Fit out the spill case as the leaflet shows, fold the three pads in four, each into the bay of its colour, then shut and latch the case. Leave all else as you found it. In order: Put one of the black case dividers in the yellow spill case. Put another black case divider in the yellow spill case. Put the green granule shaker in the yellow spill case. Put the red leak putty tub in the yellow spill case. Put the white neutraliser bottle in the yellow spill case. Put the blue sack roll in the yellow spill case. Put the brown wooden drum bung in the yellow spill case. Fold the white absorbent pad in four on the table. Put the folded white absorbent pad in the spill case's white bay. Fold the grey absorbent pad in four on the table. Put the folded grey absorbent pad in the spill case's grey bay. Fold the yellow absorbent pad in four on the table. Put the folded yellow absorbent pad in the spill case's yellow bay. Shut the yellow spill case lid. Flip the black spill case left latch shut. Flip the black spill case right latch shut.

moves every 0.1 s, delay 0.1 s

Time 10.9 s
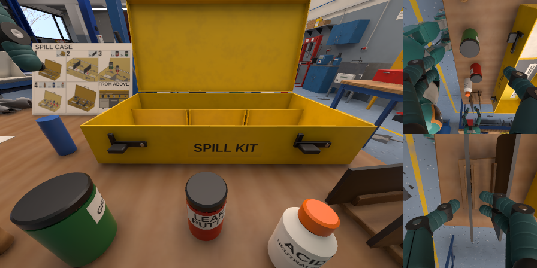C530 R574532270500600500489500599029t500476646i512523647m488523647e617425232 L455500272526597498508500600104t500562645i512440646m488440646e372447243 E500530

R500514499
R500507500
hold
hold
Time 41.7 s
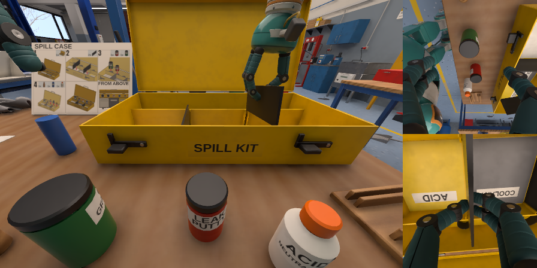C530 R536520333494600500400494500000t500492644i512507646m488507646e592472280 L455501272526597497508501600104t500562645i512440646m488440646e372447243 E500530

R500484497
R500485500
R500489501
R500495500
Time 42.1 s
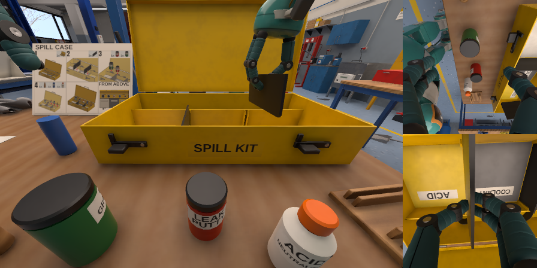C530 R536514332495600500400495500000t500492643i512508646m488507646e591469281 L455500272526597498508500600104t500562645i512440646m488440646e372447243 E500530

hold
R500500500
hold
hold
R501501501501500501500
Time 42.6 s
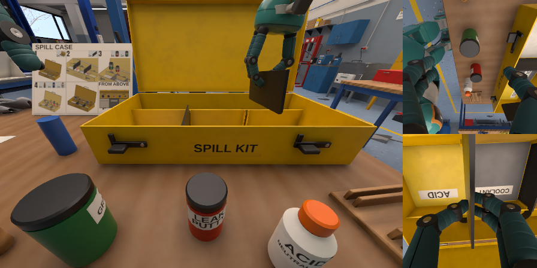C530 R536512332495600500400495500000t500492643i512508646m488507646e591468280 L455500272526597498508500600104t500562645i512440646m488440646e372447243 E500530

R503501503503500503500
R505502505504499505500
R504502506505499505500
R503504505505499505500
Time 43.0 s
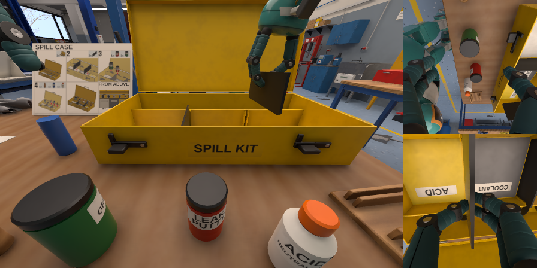C530 R537513334489599505401490498000t500492643i512508646m488507646e594469279 L455501272526597498508500600104t500562645i512440646m488440646e372447243 E500530

R502507503504499504500t500526485i500476487m500477488
R501511501502500502500
R501512500
R500512500
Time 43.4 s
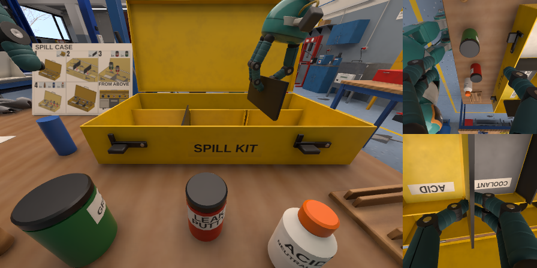C530 R538516335485598510401485497000t500492644i512508646m488507646e598472277 L455501272526597498508500600104t500562645i512440646m488440646e372447243 E500530

R500511501
R501509501
R501506500
R500503500
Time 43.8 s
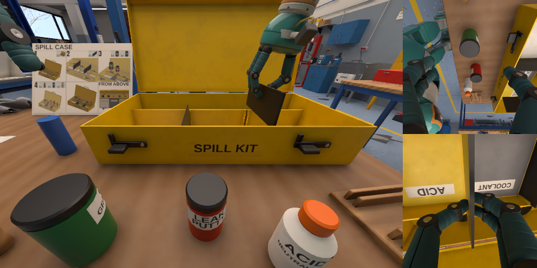C530 R538520336485598510401485497000t500492644i512508646m488507647e598474277 L455501272526597498508500600104t500562645i512440646m488440646e372447243 E500530

hold
hold
R500501498
R499502496
R499503494
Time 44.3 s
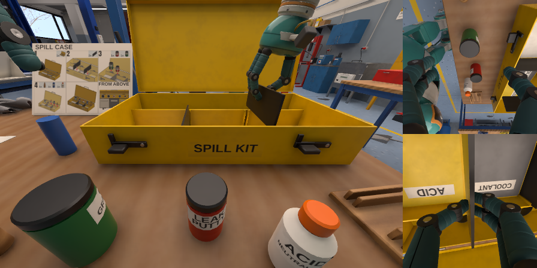C530 R538521336485598510401485497000t500492644i512508646m488507647e598475277 L455501272526597498508500600104t500562645i512440646m488440646e372447243 E500530

R498504493
R498506495
R499506498
R500505500
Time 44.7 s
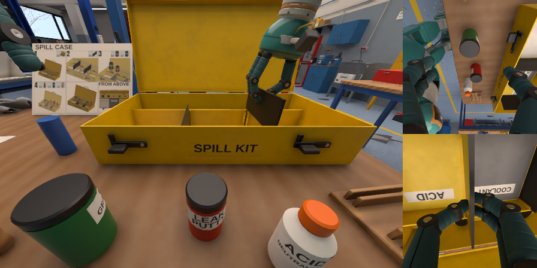C530 R537523333485598510401485497000t500492644i512508646m488507647e600476276 L455501272526597498508500600104t500562645i512440646m488440646e372447243 E500530

R500503500
R500502500
hold
hold
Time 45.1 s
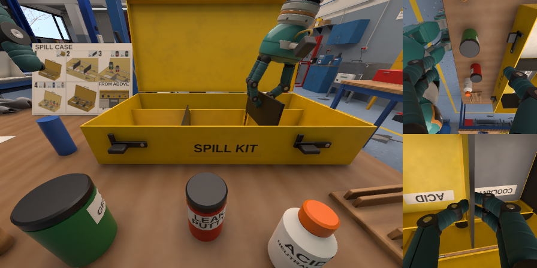C530 R537524333485598510401485497000t500492644i512508646m488507647e600477276 L455501272526597498508500600104t500562645i512440646m488440646e372447243 E500530

hold
R500503500
R499506499
R499507499
R500507500
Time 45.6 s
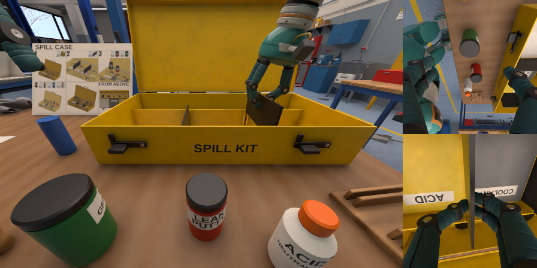C530 R537526333485598510401485497000t500492644i512508646m488507647e600477276 L455501272526597498508500600104t500562645i512440646m488440646e372447243 E500530

R500507500i500475486m500478489
R500506500
hold
hold
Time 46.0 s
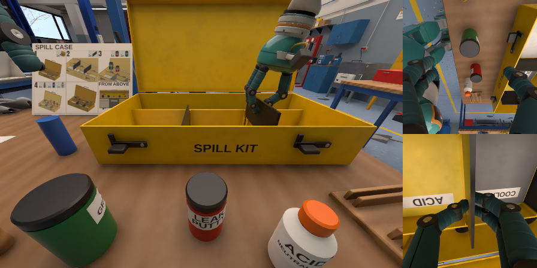C530 R537529333485598510401485497000t500492644i512508646m488507647e600479275 L455501272526597498508500600104t500562645i512440646m488440646e372447243 E500530

R500500500
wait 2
R501503500
R501506501
R500510501
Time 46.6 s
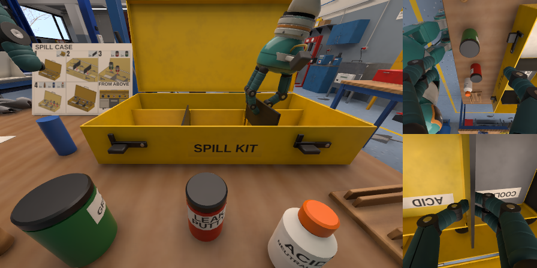C530 R537529333485598510401485497000t500492644i512508646m488507647e600479275 L455501272526597498508500600104t500562645i512440646m488440646e372447243 E500530

R500512500
R500513500
R500512500
R500512500
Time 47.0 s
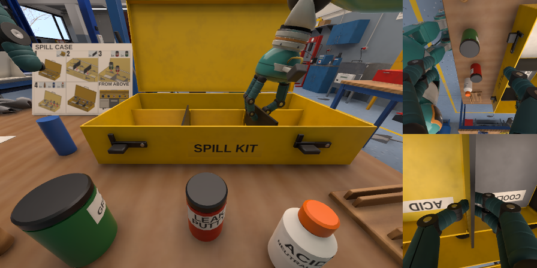C530 R537534333485598510401485497000t500492644i512508646m488507647e600482275 L455501272526597498508500600104t500562645i512440646m488440646e372447243 E500530

R500511500e500502500
R500509500
R500505500
R500505500
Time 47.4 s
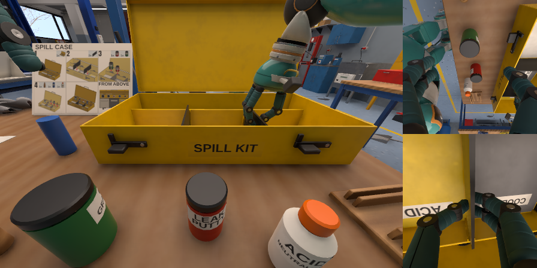C530 R537539333485598510401485497000t500492644i512508646m488507647e600483275 L455501272526597498508500600104t500562645i512440646m488440646e372447243 E500530

R500506500
R500507500
R500508500
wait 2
R500507500t500513493i500486493m500488495
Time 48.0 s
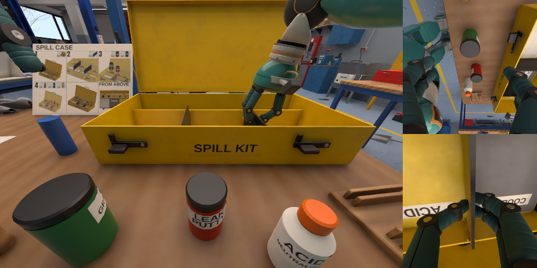C530 R537539333485598510401485497000t500492644i512508646m488508647e600484275 L455501272526597498508500600104t500562645i512440646m488440646e372447243 E500530

R499505500t500500501i500499500m500499500
R500503500t500499500i500501500m500501500
R501501500t500498500i500503500m500503500
R500499500t500497499i500504499m500504499
R500497500t500491500i500509499m500510499
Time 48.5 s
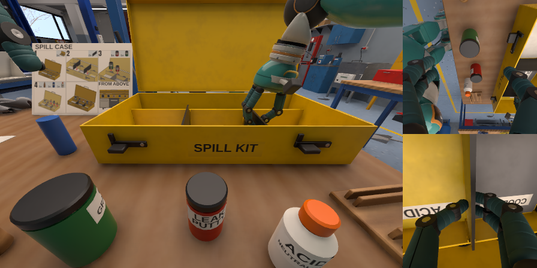C530 R537539333485598510401485497004t500490644i512511647m488510647e600483275 L455501272526597498508500600104t500562645i512440646m488440646e372447243 E500530

Rt500486501i500512500m500513500
Rt500490501m500510500
hold
Rm500502500
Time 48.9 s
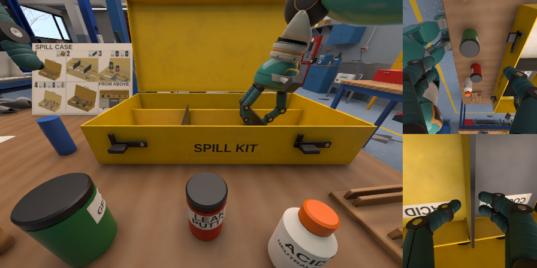C530 R537539333485598510401485497027t500477645i512522646m488522646e600483275 L455500272526597498508500600104t500562645i512440646m488440646e372447243 E500530

R499499499t500495500i500505500m500505500
R500489499t500487500i500513500m500513500
R500477499t500480500i500520500m500520500
R498466498t500477500i500523500m500523500
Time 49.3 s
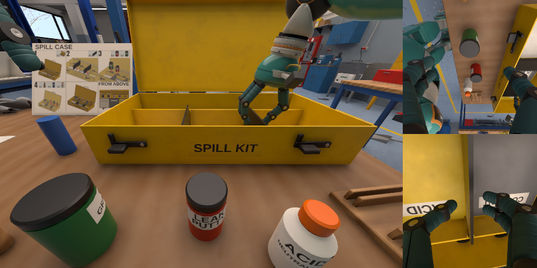C530 R537537333485598510401485497039t500472645i512527647m488527647e600482275 L455501272526597498508500600104t500562645i512440646m488440646e372447243 E500530

R496458497500500499500
R492456498500500497500t500491500
R489456500499501495500
R486457500499501494500
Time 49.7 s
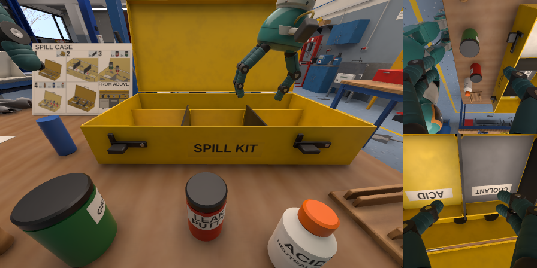C530 R534517332488599510401488497083t500449645i512549647m488549647e598474277 L455501272526597498508500600104t500562645i512440646m488440646e372447243 E500530

R485457500499501494500
R486462500499501495500e478472508
R488467500500501496500
R490474500500500496500
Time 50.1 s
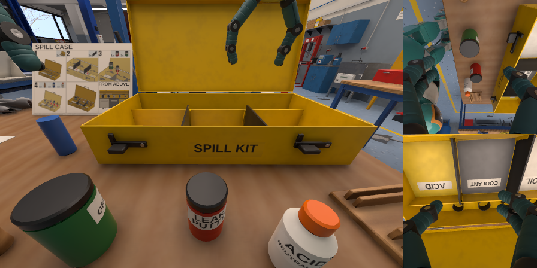C530 R529499332496599509400496499084t500449645i512550647m488550647e589462281 L455501272526597498508500600104t500562645i512440646m488440646e372447243 E500530

R492481500499500497500e486484503
R496490501e494488501
Re499496500
hold
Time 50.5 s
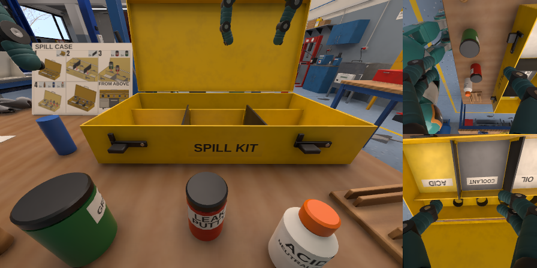C530 R526492332499600508400500500084t500449645i512550647m488550647e583454283 L455500272526597498508500600104t500562645i512440646m488440646e372447243 E500530

hold
R500501495501496501500t500506500i500496500m500496500 L500503500t500494500i500505500m500505500
R499501490501492501500t500507500i500495500m500495500 L501507500
R501502485501487502500i500495500m500495500 L502511500t500495500i500506500m500506500
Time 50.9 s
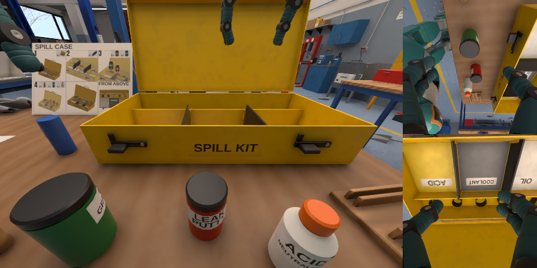C530 R526492330498600509400499495080t500452645i512548647m488548647e584455282 L456501272526597498508500600099t500559645i512442646m488442646e372447243 E500530

R502504482501484502500t500502500i500496500m500496500 L503514500i500506500m500506500
R502504481501483502500 L503515499
R500502481501483503500 L503514500t500498500
R500502482501483503500t500501500i500496500m500496500 L502513500t500497500
